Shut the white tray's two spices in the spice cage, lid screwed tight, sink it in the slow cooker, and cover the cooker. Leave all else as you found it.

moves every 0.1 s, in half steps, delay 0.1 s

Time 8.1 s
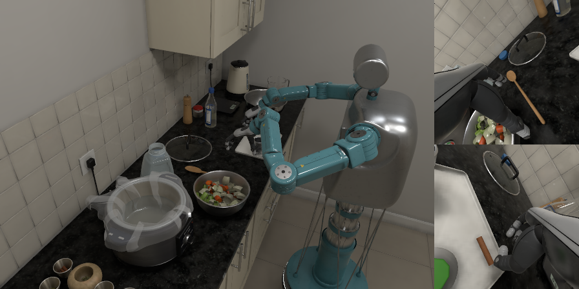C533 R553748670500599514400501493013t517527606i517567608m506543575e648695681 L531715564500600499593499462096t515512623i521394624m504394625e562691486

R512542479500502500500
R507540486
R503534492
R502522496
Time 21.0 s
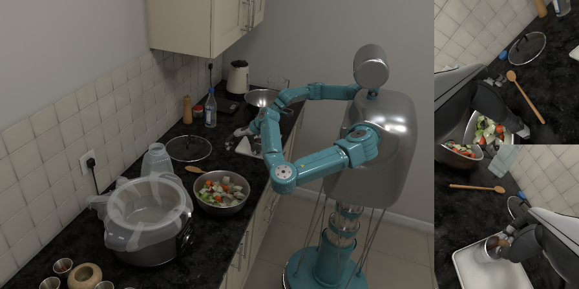C533 R561729621502600500401502488013t515532624i522560625m504561625e636693675 L531715564500600499593500462096t515512623i521394624m504394625e562691486

R490530501
R494528500
R498520500t502509498i499494498m501497499
R500510500t500503499i500498499m500499499
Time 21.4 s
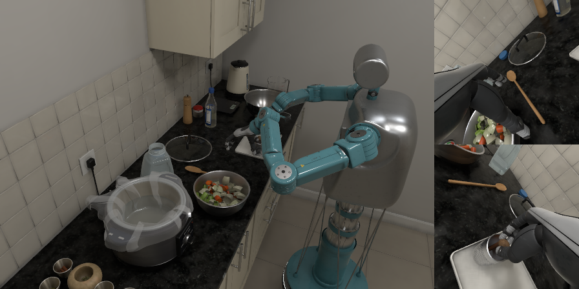C533 R559735621502600500401502488013t515532624i522560625m504561625e636696674 L531715564500600499593499462096t515512623i521394624m504394625e562691486

Rt500499500i500501500m500501500
Rt500499500i500501500
R500500500t500498500i500502500m500502500
Rt500498500i500503500m500503500
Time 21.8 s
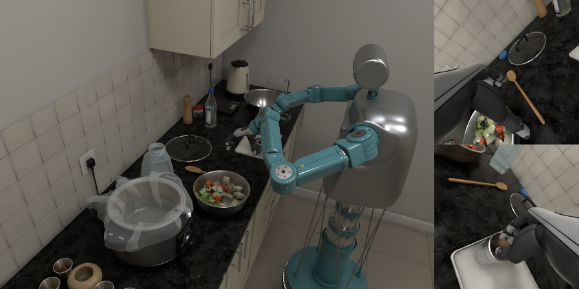C533 R559736621502600500401502488017t515530624i522561626m504562625e637696674 L531715564500600499593500462096t515512623i521394624m504394625e562691486

Rt500494500i500508500m500506500
Rt500493500i500509500m500507500
Rt500495500
Rt500497500
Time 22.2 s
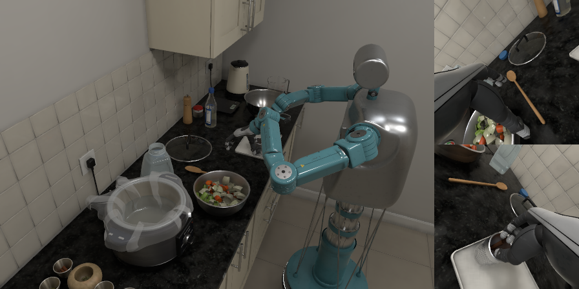C533 R559736621502600500401502488027t515526624i522567625m504567625e637696674 L531715564500600499593500462096t515512623i521394624m504394625e562691486

Rt500497500i499504500
Rt500496501m500501501
Ri499504501
Rt500496501i500504501
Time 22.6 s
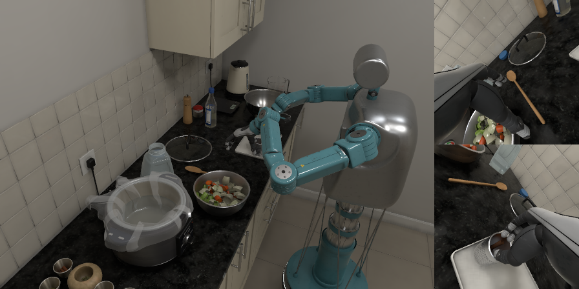C533 R559736621502600500401502488030t515525624i521569625m504570625e637696674 L531715564500600499593500462096t515512623i521394624m504394625e562691486

Rt500495501i500505501
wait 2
R500488502t500494501i501506501m501502500
R504478506t500492500i501508501m501503500
R514480529t500489500i501509500m500508500
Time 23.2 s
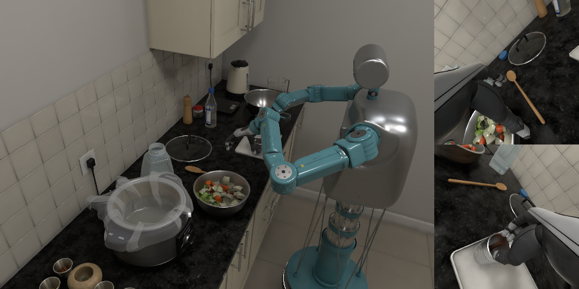C533 R559734621502600500401502488037t515521625i521574626m504571625e636696674 L531715564500600499593499462096t515512623i521394624m504394625e562691486

R526492554t500490499i500509499m500511500
R537508577t500493500
R542520587t500497500i500503500
R542524591
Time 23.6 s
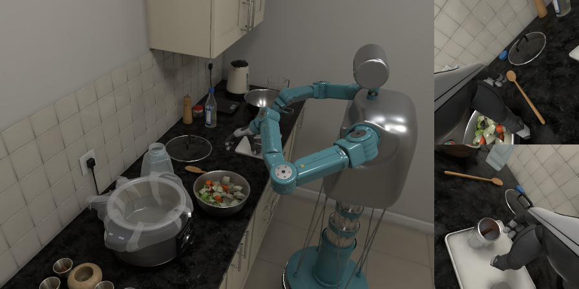C533 R565734633502600500401502488057t515511624i521583625m504582625e645693680 L531715564500600499593500462096t515512623i521394624m504394625e562691486

R542522587
R539518579
R533516567
R523512550
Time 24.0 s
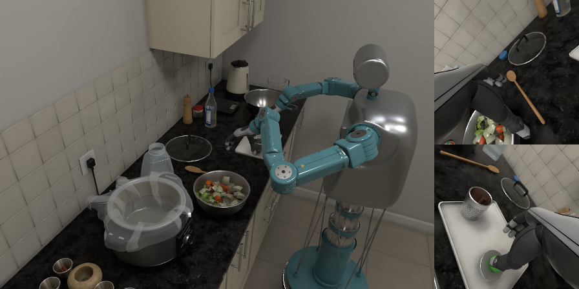C533 R574738651502600500401502488057t515510625i521583626m504583625e661691687 L531715564500600499593500462096t515512623i521394624m504394625e562691486

R514508533
R507504517
hold
hold
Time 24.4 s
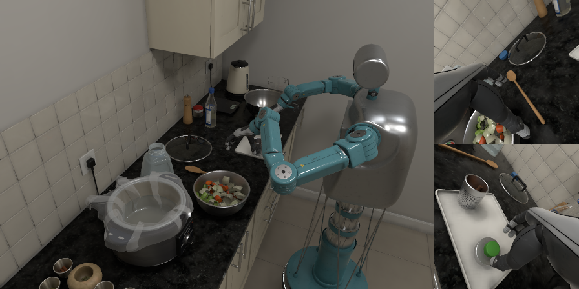C533 R576740657502600500401502488057t515510625i521583626m504583625e667689689 L531715564500600499593499462096t515512623i521394624m504394625e562691486

hold
R498514498t500503500i500499500m500499500
R498528498t501508500i500496500m500497500
R498538498t500503500i500499500m500499500
R498540498t500499500i500499500
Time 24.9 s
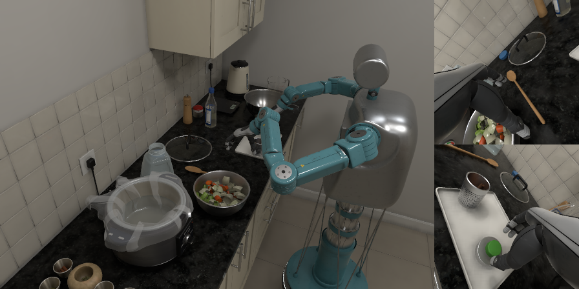C533 R576742657502600500401502488054t515513625i521582626m504582625e667690689 L531715564500600499593500462096t515512623i521394624m504394625e562691486

R498536498
R498530500
R500518500
hold
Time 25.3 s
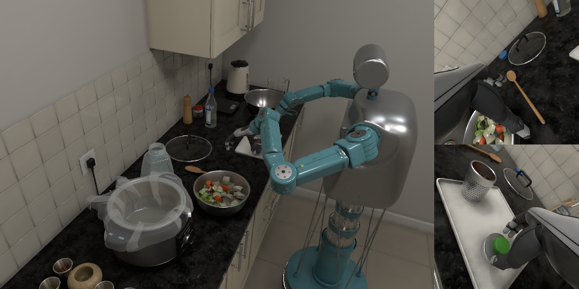C533 R576750656502600500401502488054t515513625i521581626m504582625e666693688 L531715564500600499593500462096t515512623i521394624m504394625e562691486

hold
Rt500502500i500497500m500497500
Rt500508500i500492500m500491500
R500502500t500512500i500488500m500488500
Rt500512500i500487500m500488500
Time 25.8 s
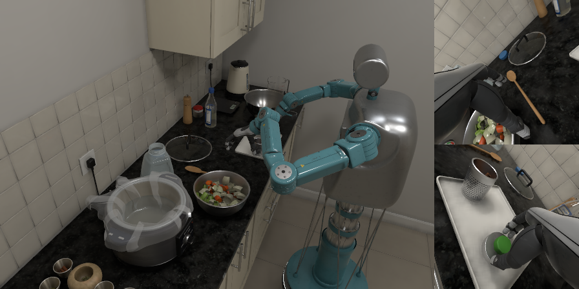C533 R576751656502600500401502488049t515514625i521578626m504579626e667694687 L531715564500600499593500462096t515512623i521394624m504394625e562691486

Rt500511500i500487500m500487500
Rt500502499i500497499m500499499
Rt502517495i499490496m500496497
Rt503533487i499482492m500493495
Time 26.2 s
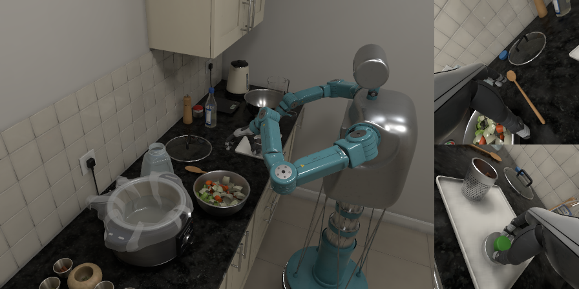C533 R576751656502600500401502488031t515521625i522568626m504568626e666694687 L531715564500600499593500462096t515512623i521394624m504394625e562691486

Rt505540483i499476490m500489495
Rt504537485i499475491m500488496
Rt504537484i498473490m500486495
R500500500t504534487i497475491m501486496
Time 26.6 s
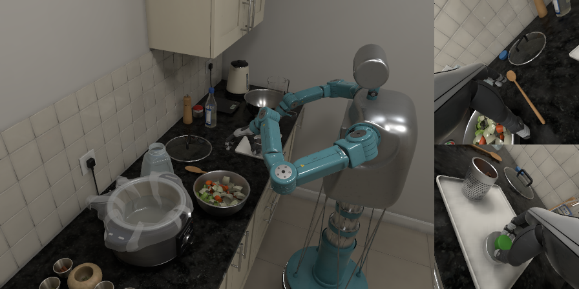C533 R576751656502600500401502488028t515526624i523568625m504569625e667694687 L531715564500600499593499462096t515512623i521394624m504394625e562691486

Rt503527491i497480494m501489497
Rt503526491
hold
R500498500
R500488500
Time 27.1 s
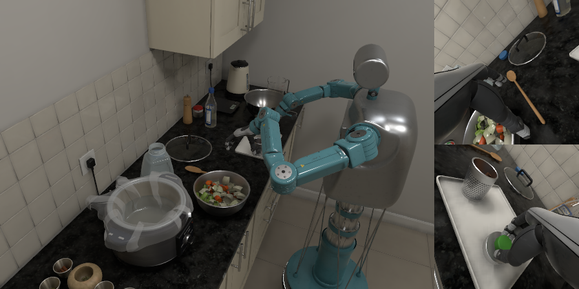C533 R576751656502600500401502488029t515525624i521569625m504569625e667694687 L531715564500600499593500462096t515512623i521394624m504394625e562691486

R500472496
R495456484502496502500t503529490
R486446469502492504500
R479440450502486506500t504533488i499476492m501488496
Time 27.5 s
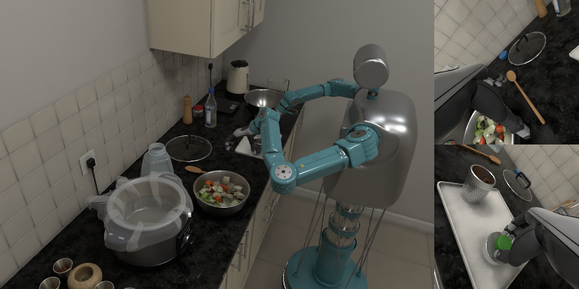C533 R576746655501600500401501487029t515525624i521568625m504569625e666692688 L531715564500600499593500462096t515512623i521394624m504394625e562691486

R474438436502482506500t505537485i499474490m501486495
R473438430502480506500t505538484i498473489
R471438428501480508500
R471442428501478508500i498474490
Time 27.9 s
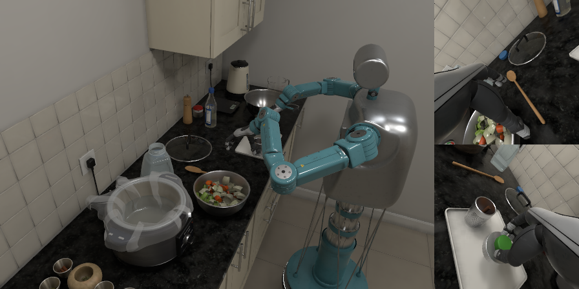C533 R570733643497600502403497475028t515525624i522568625m505569625e658690687 L531715564500600499593499462096t515512623i521394624m504394625e562691486

R469450428501478508500
R471466432503482508500
R474480438502484506500
R481492453502486504500
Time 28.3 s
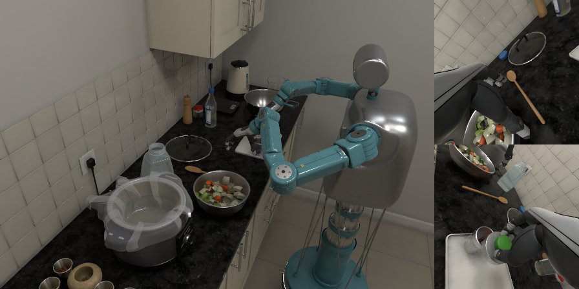C533 R564723628491600503408492461028t515525624i524567625m505568625e646689683 L531715564500600499593500462096t515512623i521394624m504394625e562691486

R488498469502490504500
R495502484t505536486i496477491m500487495
Rt504529490i496481493m500490496
Rt504527491i496482494
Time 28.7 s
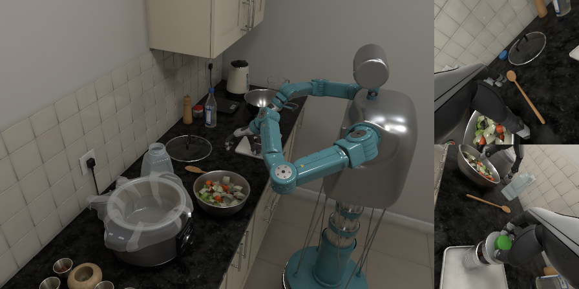C533 R561722620488599503411491454028t515525624i524567625m505568625e641690680 L531715564500600499593500462096t515512623i521394624m504394625e562691486

hold
R500502500t503528491
R500514500
R502526500
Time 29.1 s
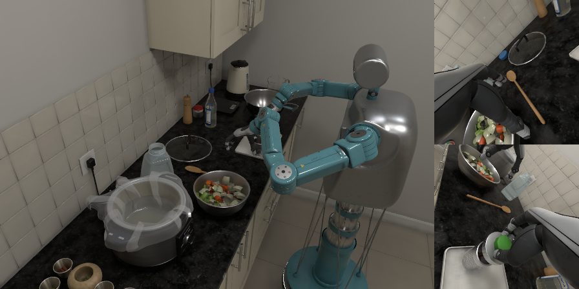C533 R561722620488599503411490454029t516524624i521568625m504568625e641690679 L531715564500600499593500462096t515512623i521394624m504394625e562691486

R502530500
R502530500
R502524500
R500514502
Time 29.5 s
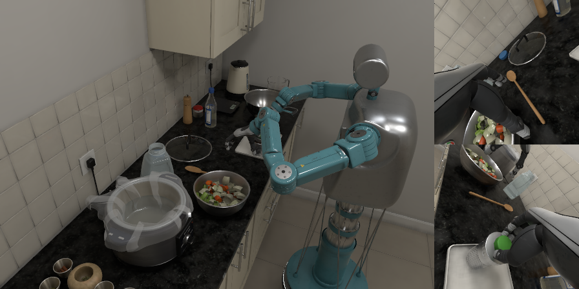C533 R561728620488599503411490455029t516524624i521568625m504568625e642693679 L531715564500600499593499462096t515512623i521394624m504394625e562691486

R500508502
R498506500
R496504500
R494500500
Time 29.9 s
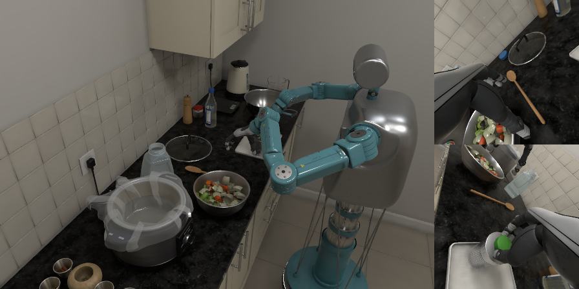C533 R561731620488599503411490455029t516524624i521568625m504568625e643694679 L531715564500600499593500462096t515512623i521394624m504394625e562691486

R492500501498500498500
R492500501498500494500
R492502499499500488500t501528491m500491497
R492506499497500482500
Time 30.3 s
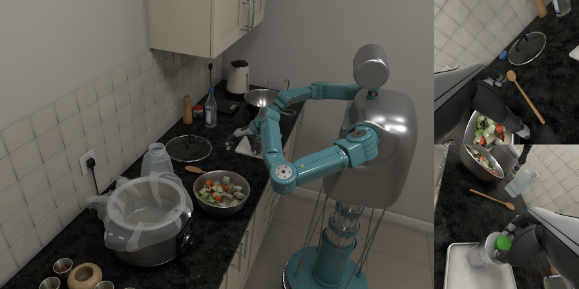C533 R560731621490599502411492455029t516524624i521568625m504568625e641694678 L531715564500600499593500462096t515512623i521394624m504394625e562691486

R492510501497500484500
R496512502499500490500
R498512500500500494500
R500510500
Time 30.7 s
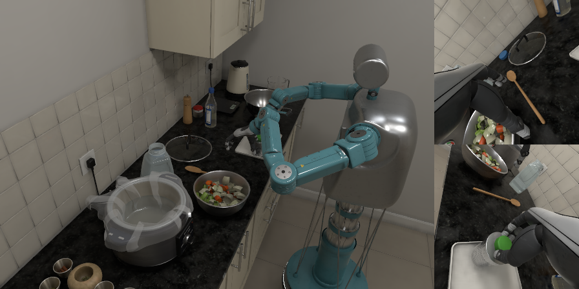C533 R559733621501600501411501455029t515524624i521568625m503568625e638693676 L531715564500600499593500462096t515512623i521394624m504394625e562691486

R500510500t503532488i499479492m501490496
Rt503536486i499476491m501488495
Rt504539484i499474490m501487495
hold
R500510500500504500500
R500510500500520500500
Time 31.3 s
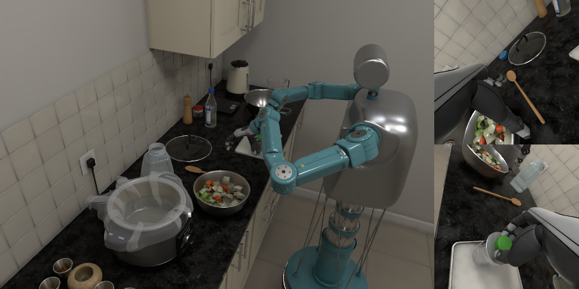C533 R559733621501600501411502455028t515524624i522567625m503568625e637692676 L532715564500600499593500462096t515512623i521394624m504394625e562691486

R500510500500540500500
R500510500500562498500
R500510500500580498500
R500510502500594500500
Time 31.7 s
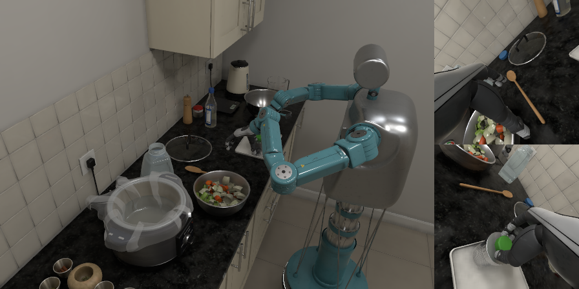C533 R559733621502600500402502479028t513524624i522566625m504568625e636694675 L532715564500600499593500462096t515512623i521394624m504394625e562691486

R500510502500602500500
R500510500500604498500e440496444
R502510500500604498500e430460445
R502510500502600498500t508539484e432444445
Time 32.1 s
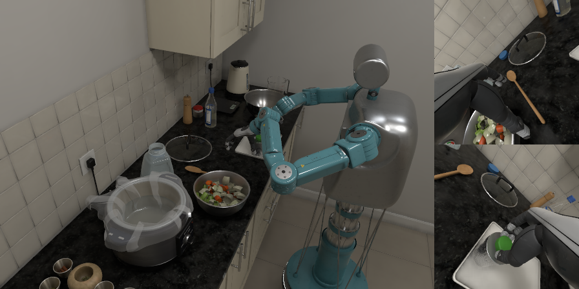C533 R558733621501600498412502547028t512524624i522567625m504568625e627696665 L531715564500600499593500462096t515512623i521394624m504394625e562691486

R502510500502590498500e442448444
R502510502502574498500e457458453
R504510500500556500500e470470464
R504510500500532500500e483484479
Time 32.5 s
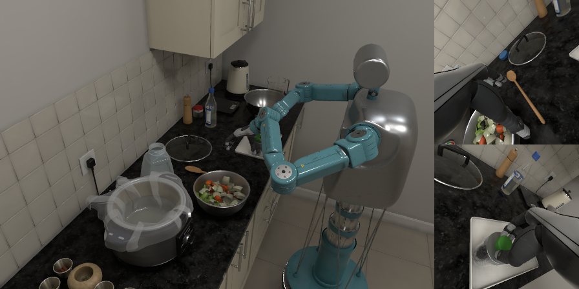C533 R558733621500600498458502591028t513524624i522567625m504568625e615685655 L531715564500600499593500462096t515512623i521394624m504394625e562691486

hold
hold
hold
R502494498e498486500 L506500506506502494500t500496501i500505501m500505500
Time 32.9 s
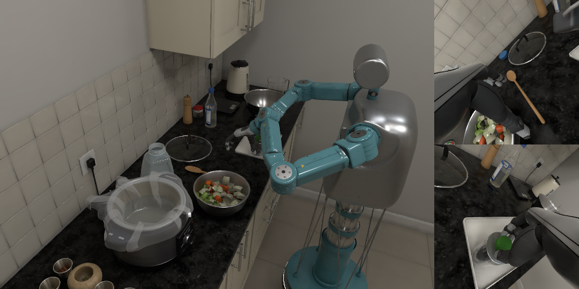C533 R558733621500600499471501596028t513524624i522567625m504568625e612682652 L531715564500600499593500462096t515512623i521394624m504394625e562691486

R502480496500498500500e496466504 L513500513515506489500
R500462494498484502500t507536486i498476491e501444516 L523500522525510480500i500505501m500505500
R505452492496466504500t507537485e512428533 L532500530536514472500t500497501m500501500
R515444483491446509500t507539483i498475490e527430548 L539502537542516469500t500490502i500506501m500502500
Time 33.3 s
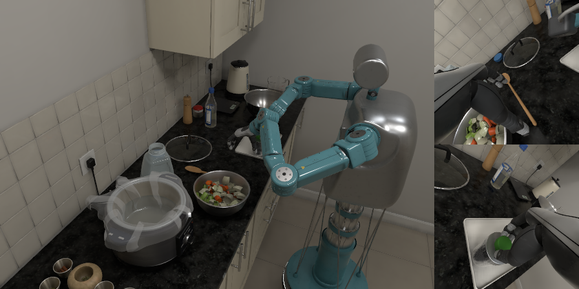C533 R558730620500600498466502594028t514524624i522567625m504568625e612676654 L534715567508599509591496458094t515508624i521400625m504398625e563692484

R526442474489432515500e545450567 L543504543547518465500t500497500i500502500m500502500
R532440466486424523500e559468574 L543504545549518463500t500494501i500503501m500503500
R535442462486418527500 L543506545549518461500t500487501i500508501m500506500
R535444460488416531500 L545506545549518463500t500502499i500499499m500501500
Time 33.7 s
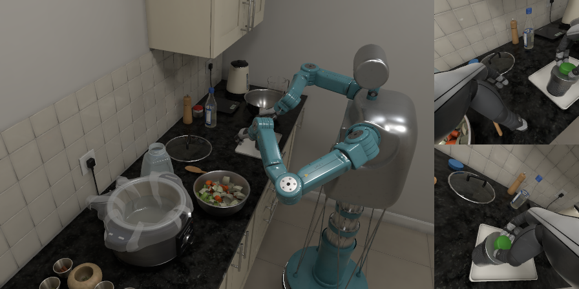C533 R563718615492599489428501569028t516524624i523567625m504568625e621665666 L544716577535586536583490445086t515502625i521403626m504401625e567699480

R533448464492418533500e579514568 L545508545549518463500t500505499i500497499
R526454470496422534500 L541506541544516467500
R522464477500430530500 L534508534538512471500
R515474483502442526500i497474489 L526506526530510478500
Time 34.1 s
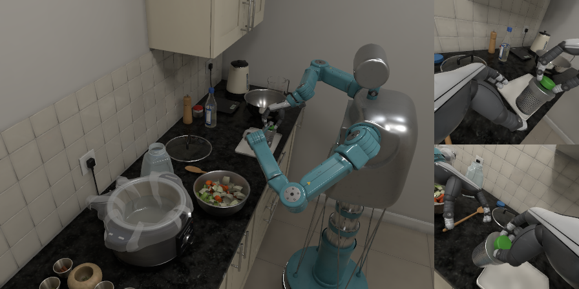C533 R569707607480595475403484517028t516525624i523567625m504568625e636666680 L554716587560558555572491431086t515503625i521402626m504402625e573710481

R509482489503458520500 L517504519519508485500
R504490494501476510500 L509502511509504493500
hold
hold
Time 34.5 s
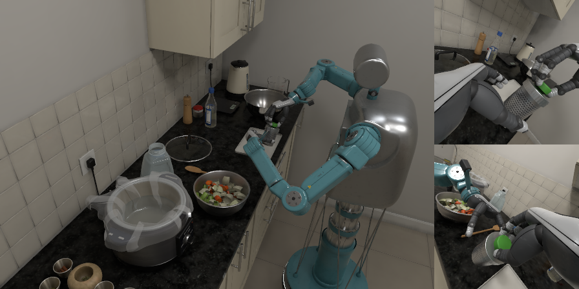C533 R571703604475592470406470486027t516525624i526566625m504568625e645666685 L559716592569541559567494426088t515505625i521402625m504402625e577716485

hold
hold
Ri494474489m501487495 L510506507t500498500i500502500m500502500
R500500500500500502500 L521512516t500497500
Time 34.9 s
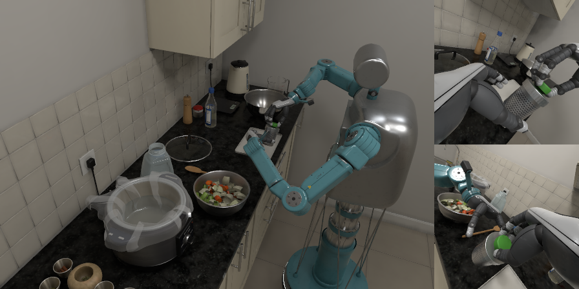C533 R571703604476592470406470485027t516525624i527565625m504568625e645666685 L559716592569541559567493426088t515505625i521402625m504402625e577716485

L532520528t500487501i500509501m500505500
R500498500i489477489m501484494 L540524535t500499500i500501500m500501500
L543524537t500491501i500507501m500504500
Rt510537484m501483493 L544524535t500503499i500499499
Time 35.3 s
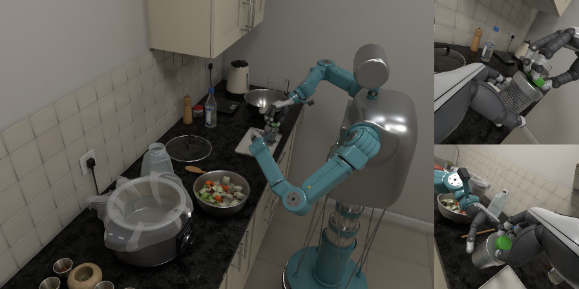C533 R571703604475592470406470485025t512526624i526562624m504570626e645667685 L566721598569541559567493426077t515498625i521407626m504405625e578719487

Ri498480491 L534520528t500496499i500506499m500505500
Rt507539483i501482493m501487495 L525514522t500501499i500496499m500505500
Rt501539483i502482493m501489496 Lt500498500m500505500
L504502504i500498500m500501500
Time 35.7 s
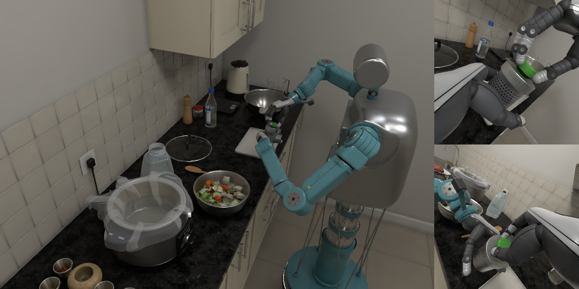C533 R571703604475592470406470485024t522525624i519563624m505566624e645667685 L573724603569541559567493426071t515496625i521409625m504411625e581722491

Rt498538484i501480492 L500500500t500490500i500511500m500502500
Lt500500499i500503500m500502500
Rt497537484i500479492 Lt500498499i500505500m500505500
Lt500497500i500505500m500505500
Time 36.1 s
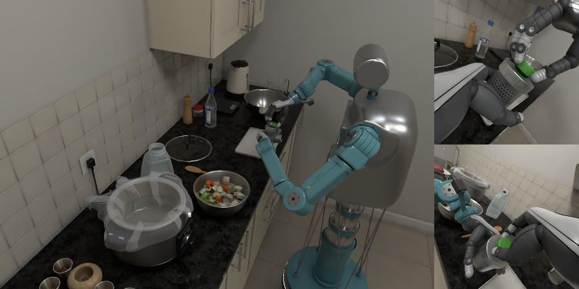C533 R571703604475592470406470485025t521525624i519564624m505567625e645667685 L573724603569541559567493426063t515491624i521412625m504413625e581723491

Li500505500m500505500
Lt500495500i500505500m500505500
Lt500496500i500498500m500505500
Rt499537484m501486494 Lt500496500i500498500m500505500
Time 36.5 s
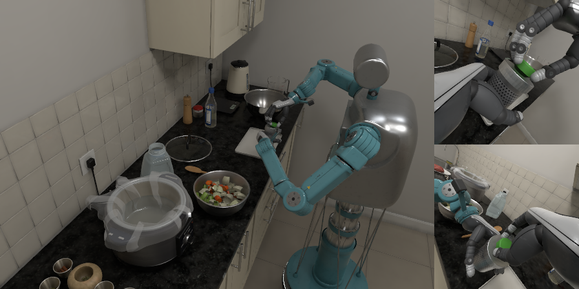C533 R571703604475592470406470485025t518526624i519564625m505568625e645667685 L573724603569541559567493426054t515487624i521417625m504419625e581723491

Lt500496500m500505500
Lt500496500m500505500
Lt500496500m500505500
Lt500496500m500505500
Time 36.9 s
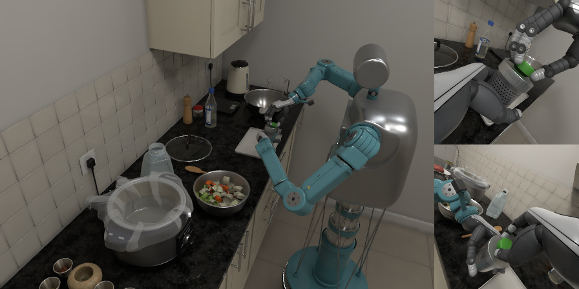C533 R571703604475592470406470485026t515526624i519564625m506569625e645667685 L573724603569541559567493426048t516483624i521414625m504425625e581722491

Lt500496500m500505500
Lm500505500
Lt500497500m499500500
Lt499497500m500499500
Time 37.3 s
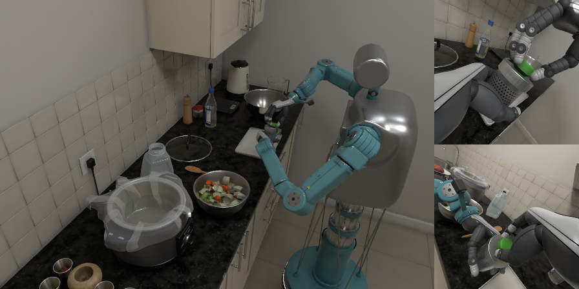C533 R571703604475592470406470485026t514526624i519564625m506569626e645667685 L573724603569541559567493426042t516479624i521414625m504430626e581722491

Lt499496500
Lt500496500
Lt500496500
Lt500496500
